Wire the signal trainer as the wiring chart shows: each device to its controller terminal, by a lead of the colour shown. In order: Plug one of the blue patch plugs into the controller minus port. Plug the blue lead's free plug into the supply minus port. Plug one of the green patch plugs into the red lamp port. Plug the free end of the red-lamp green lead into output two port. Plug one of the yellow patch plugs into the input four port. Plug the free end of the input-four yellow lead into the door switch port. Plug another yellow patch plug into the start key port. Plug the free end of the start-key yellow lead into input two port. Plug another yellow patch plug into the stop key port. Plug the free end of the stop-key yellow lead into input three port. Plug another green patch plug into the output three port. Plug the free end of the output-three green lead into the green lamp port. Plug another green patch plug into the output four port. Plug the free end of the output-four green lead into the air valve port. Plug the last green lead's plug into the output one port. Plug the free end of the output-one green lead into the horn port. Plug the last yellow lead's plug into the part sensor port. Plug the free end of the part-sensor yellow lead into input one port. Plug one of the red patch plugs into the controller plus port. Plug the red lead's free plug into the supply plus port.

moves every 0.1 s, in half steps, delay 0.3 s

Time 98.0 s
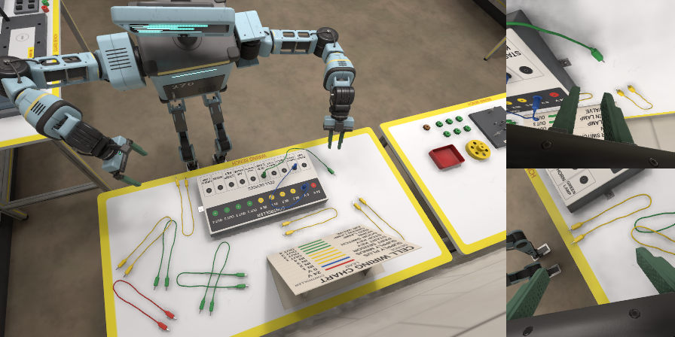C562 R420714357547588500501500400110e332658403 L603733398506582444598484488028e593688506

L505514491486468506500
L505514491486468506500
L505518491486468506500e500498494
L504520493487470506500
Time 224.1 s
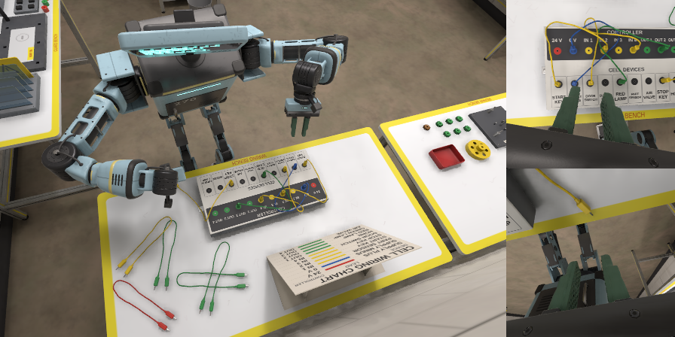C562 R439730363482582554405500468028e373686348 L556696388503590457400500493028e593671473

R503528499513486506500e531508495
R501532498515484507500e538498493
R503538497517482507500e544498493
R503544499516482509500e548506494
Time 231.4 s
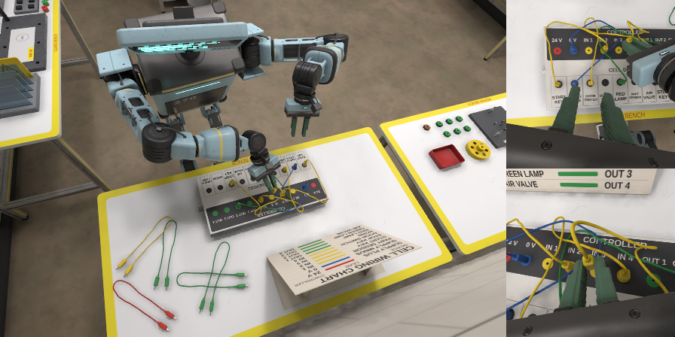C562 R538735350541576449422500438012e443674360 L556696388503590457400500493028e593670474

hold
R500508500
R500516500
R501524498
R503528499498500499500
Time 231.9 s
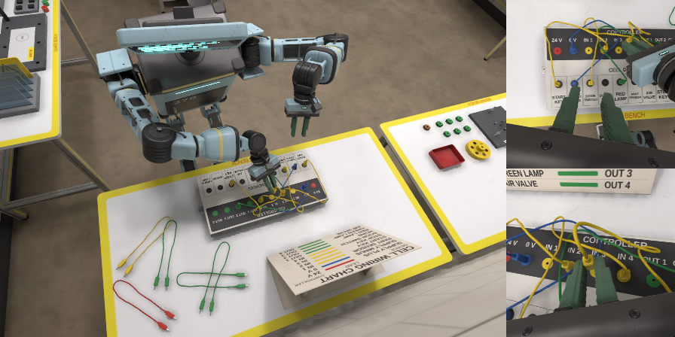C562 R538735350541576449422500438012e443674360 L556696388503590457400500493028e593670474

R503526499
R500520500
R498514499
R498510499
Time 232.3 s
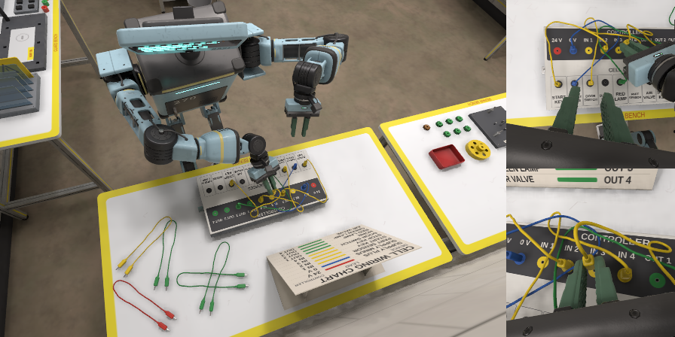C562 R538740350541575448422500438012e444677360 L556696388503590457400500493028e593670474

hold
R501502498
hold
R500500500
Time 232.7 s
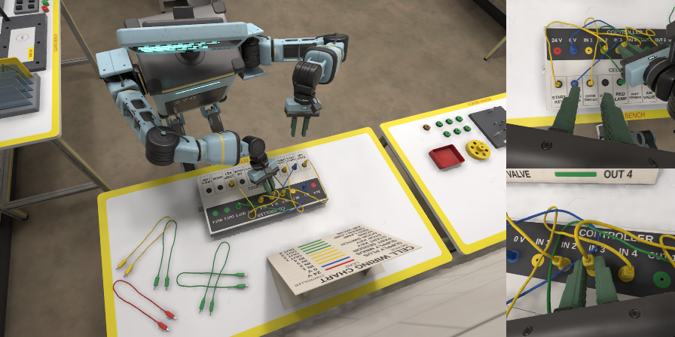C562 R538743350541575448422500438012e444679360 L556696388503590457400500493028e593670474

hold
R499502502
R499506502
R499508502
R500506500
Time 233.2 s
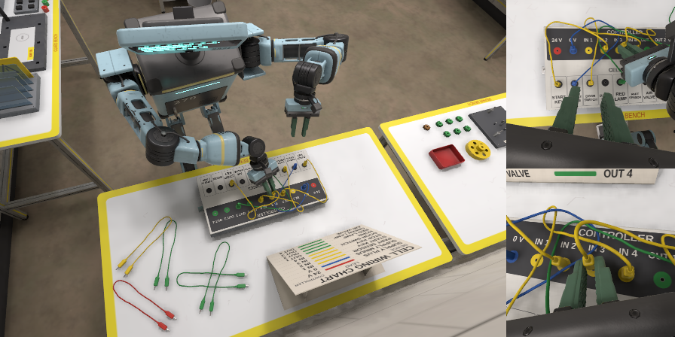C562 R538744350541575448422500438012e444679360 L556696388503590457400500493028e593670474

R500506500
R500506500
R500506500
R500506500
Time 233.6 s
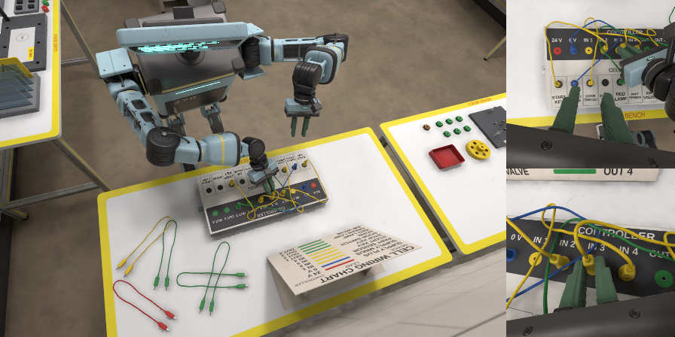C562 R538745350541575448422500438012e444680360 L556696388503590457400500493028e593670474

hold
hold
hold
R500506500
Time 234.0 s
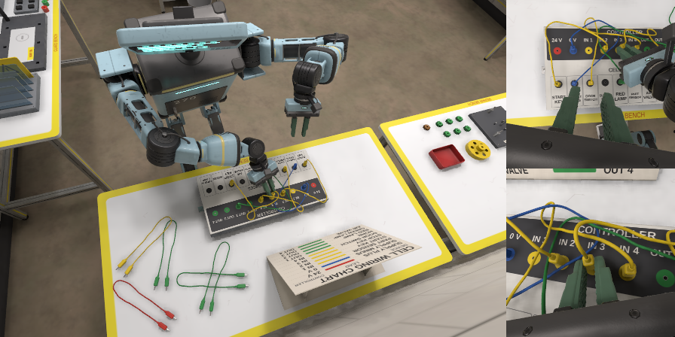C562 R538746350541575448422500438012e444680360 L556696388503590457400500493028e593670474

R500512500
R500516500
R500516500
R500518500
R500522500
R500522500
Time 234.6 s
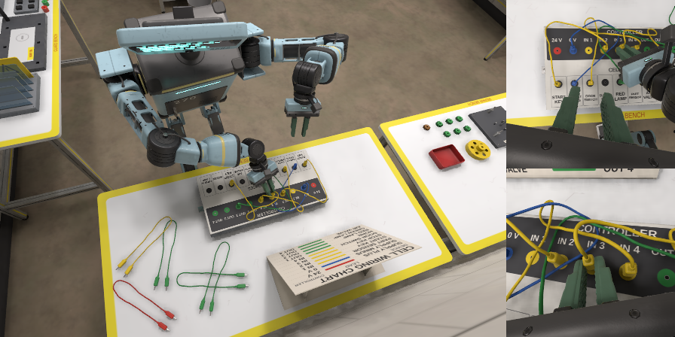C562 R538747350541575448421500438012e445681360 L556696388503590457400500493028e593670474

R501522498
hold
hold
hold
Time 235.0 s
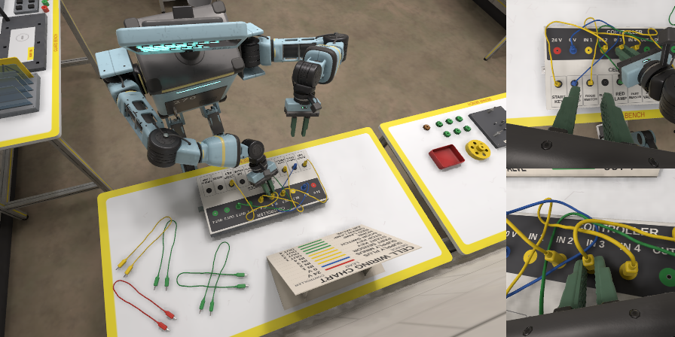C562 R538749350542574447421500438012e445682361 L556696388503590457400500493028e593670474

R503512499
R502504501503500503516
R502502501
hold
hold
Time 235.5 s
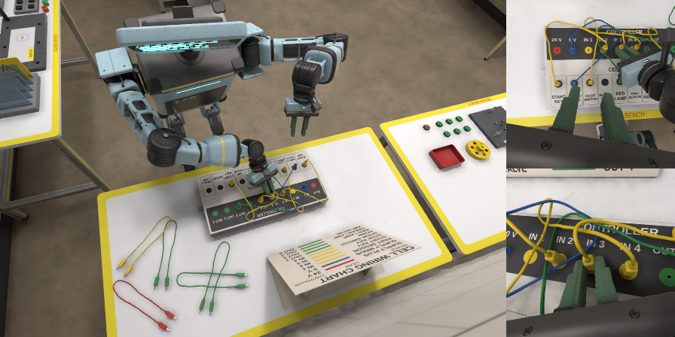C562 R538749350541574447421500438012e445682361 L556696388503590457400500493028e593670474

hold
hold
hold
R494488504
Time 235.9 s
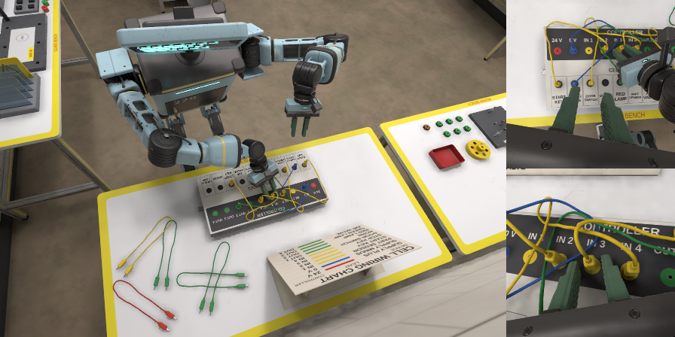C562 R538749350541575448421500438028e445682361 L556696388503590457400500493028e593670474

R488474511
R484462518
R481454521
R479440520e483452495
R474430515
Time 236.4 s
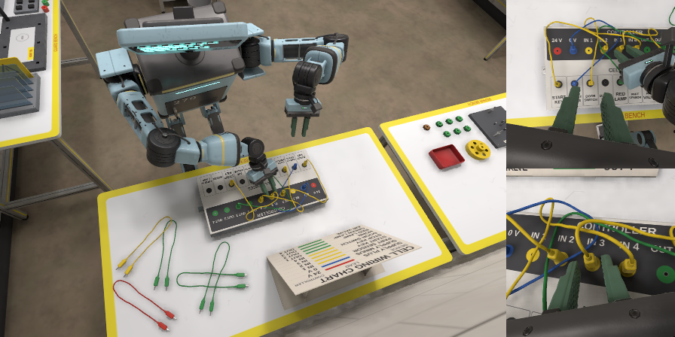C562 R537746351541575448422500438028e444680360 L556696388503590457400500493028e593670474

R470422509502502501500
R468422500504506501500
R461442492508516502500
R456460486512524502500
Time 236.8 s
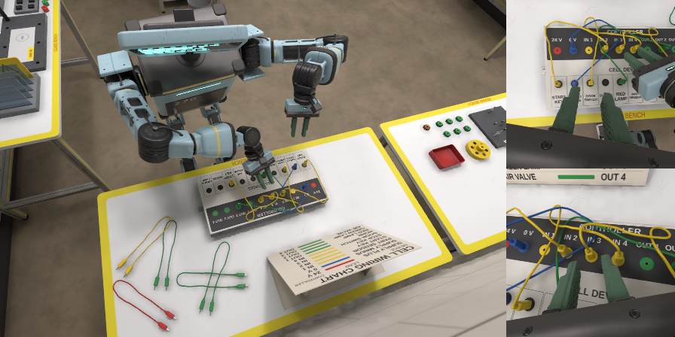C562 R532734355541575448422500438028e440671359 L556697388503590457400500493028e593671473

R456474482515526500500
R458480480515528500500
R458484480514530502500
R462486481512528502500
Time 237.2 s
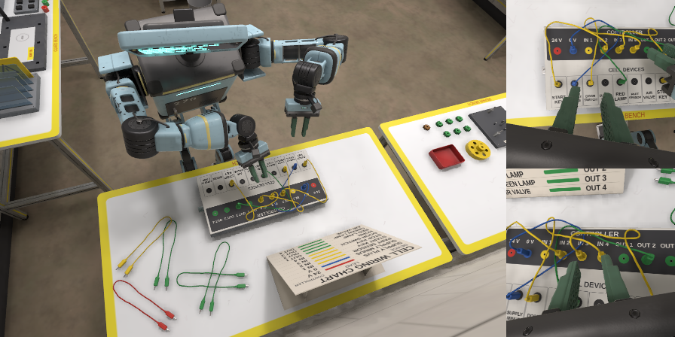C562 R522719354534579448414503449028e432662357 L556696388503590457400500493028e593671473

R462488480512528502500
R460490481514528502500
R460490481515528500500
R461490483513528500500
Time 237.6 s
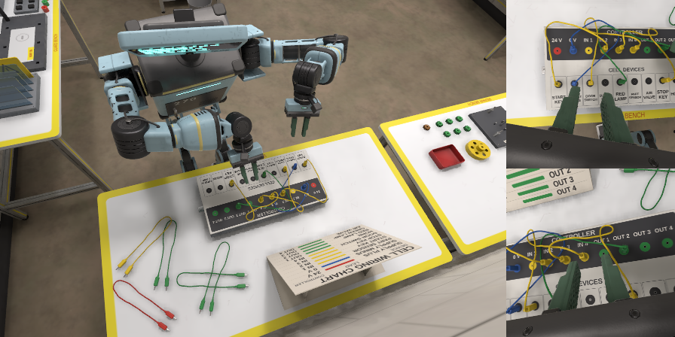C562 R513716350522584451405507469028e427661355 L556696388503590457400500493028e593671473

R461492483512528502500
R461490483514528502500
R462490481514528502500
R462490481515528500500
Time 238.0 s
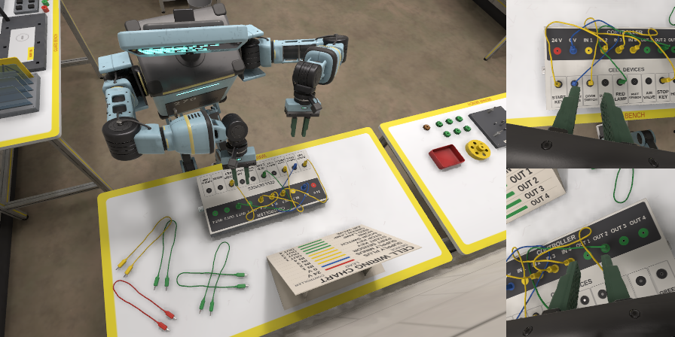C562 R506714346513588455401509488028e423660354 L556696388503590457400500493028e593671473

R464490482513526500500
R464490482513528500500e478492495
R464492482513528500500
R464494482513528500500
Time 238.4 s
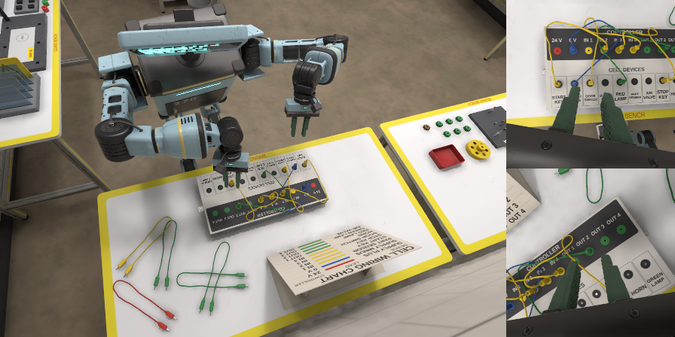C562 R497712343504593463401508510028e419660352 L556696388503590457400500493028e593671473

R466498481511528497500
R469494479510528495500
R470496482510528495500
R473498481510528495500
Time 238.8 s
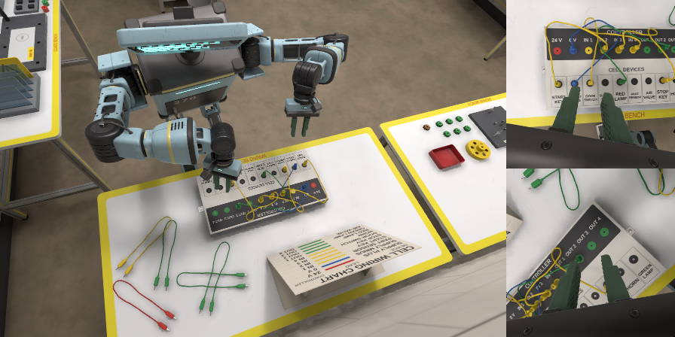C562 R489710339497596472405506531028e414659351 L556697388503590457400500493028e593670473

R473500481510528495500
R473502481509528492500
R473504479507530492500
R474504477507528492500
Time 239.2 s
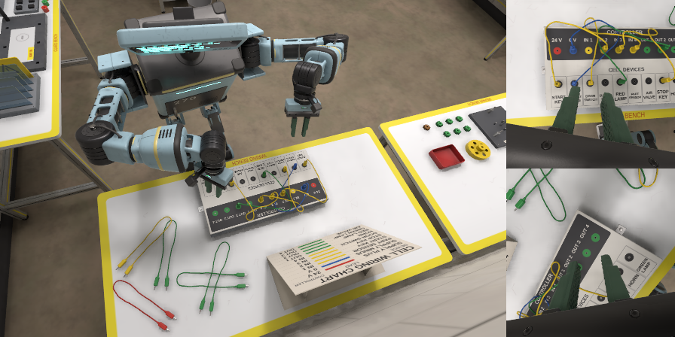C562 R483709334496598481414507551028e408661350 L556696388503590457400500493028e593670473

R476504478507528492500
R478504478506528489500
R478506476504528489500
R478508476504528489500
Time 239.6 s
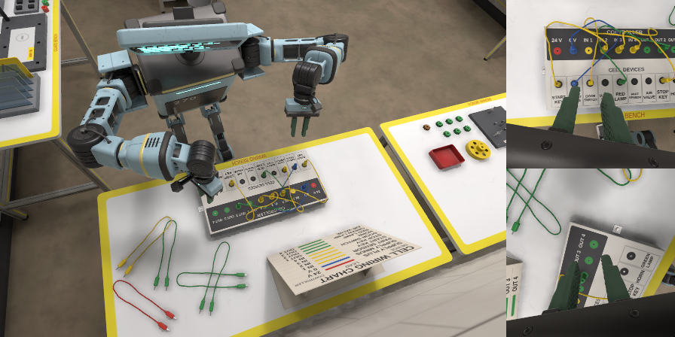C562 R477710330499599487428508569028e402663348 L556696388503590457400500493028e593670473

R480510477504528489500
R483508480504526489500
R492504487502516494500
hold
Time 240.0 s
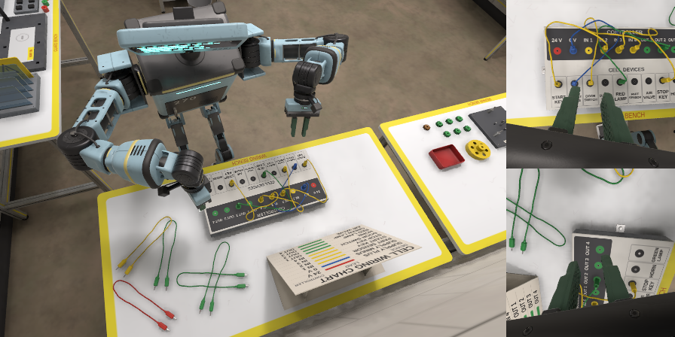C562 R471711324505599491448511585028e393666347 L556696388503590457400500493028e593670473

R500500500500500500500
hold
R498500499501502498500
R492504491502512494500
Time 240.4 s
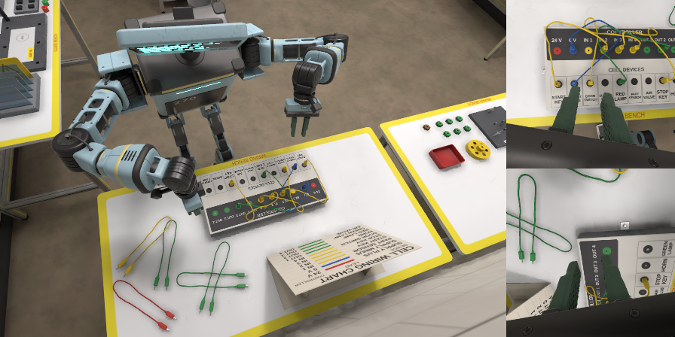C562 R470712322508599491457512589028e391667347 L556696388503590457400500493028e593670473

R485508481503522490500e477502501
R483510476504528489500
R481510475502528488500
R481512475502528488500
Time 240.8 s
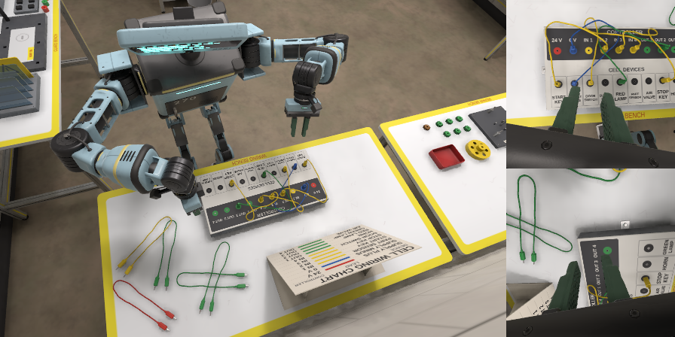C562 R469712321510599491461512591028e390667347 L556696388503590457400500493028e593670473

R483508476502528488500
R481510475504528489500
R481510475504528489500
R481510475502528488500
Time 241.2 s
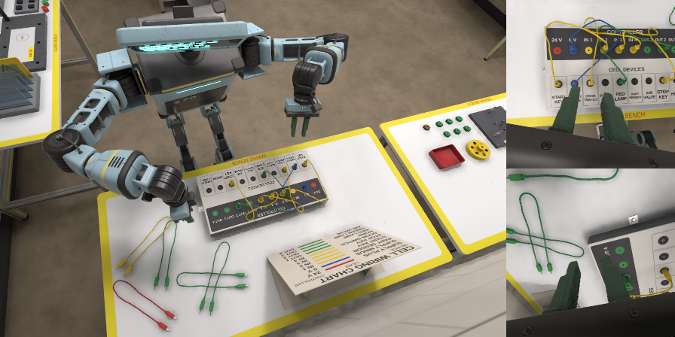C562 R464715315518598490485513598028e382670348 L556697388503590457400500493028e593670474

R483508476502528486500
R483510476502528486500
R481510473502528488500
R483512474501528490500
